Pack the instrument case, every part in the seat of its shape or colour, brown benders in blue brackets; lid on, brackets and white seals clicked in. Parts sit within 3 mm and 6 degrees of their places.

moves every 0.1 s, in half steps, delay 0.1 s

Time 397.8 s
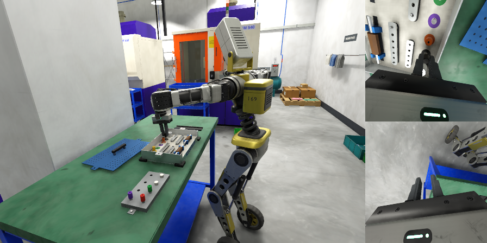C518 R587582635500600500508500400024e657534622 L467605512511599495407512534014e474537445

L502506499504500514500
L501510498504500515500
L501512498506500513500
L501512498504500507500
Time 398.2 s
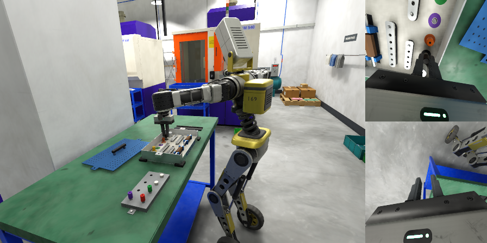C518 R587582635500600500508500400024e657534622 L468607511502600498406503533014e475537443

L500510500
L500506500498500501500
hold
hold
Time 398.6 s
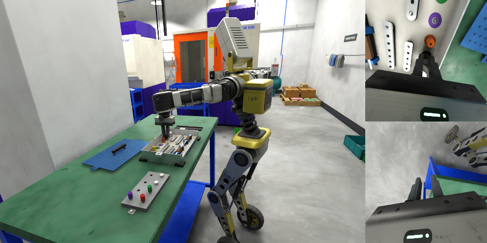C518 R587582635500600500508500400024e657534622 L468608511500600499406500533014e476538442

L500502500500500500514
L500502500500500500509
hold
L500500500
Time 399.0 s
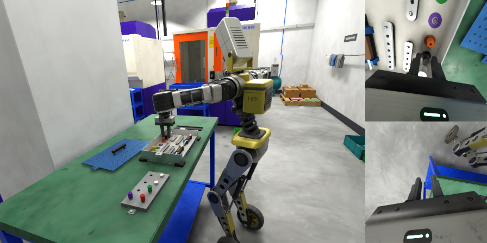C518 R587582635500600500508500400024e657534622 L468608511500600499406500533023e476538442

hold
hold
L500472494
L499444480500500500507
L497438443
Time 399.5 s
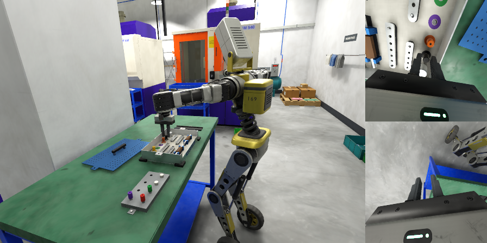C518 R587582635500600500508500400024e657534622 L468604510500600499406500534027e476537441

L495448402
L494468377
L492486370
L494496367
